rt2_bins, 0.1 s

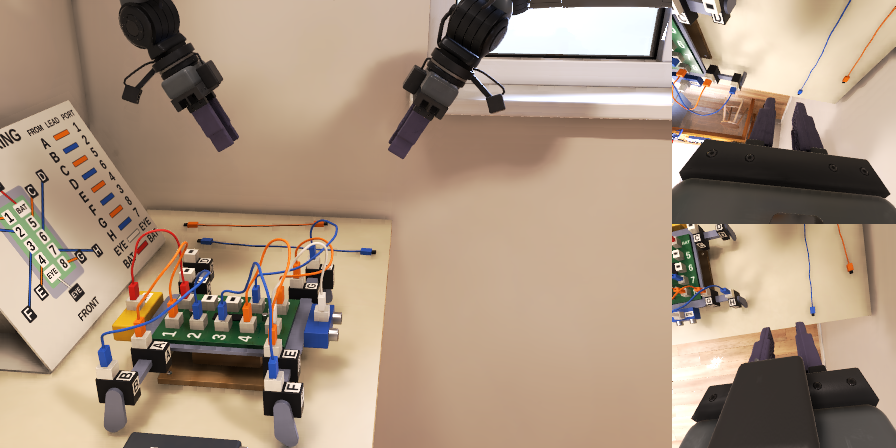R 387 68 227, 1 51 -86, 100 0 0, 31. L 387 345 230, 0 -50 -87, 100 0 0, 25. Base. Camera -607 73 504, 92 9 -38, 9 -100 0

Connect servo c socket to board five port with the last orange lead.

0 128 128 128 128 128 128 170 128 128 128 128 128 128 187 139 126 127
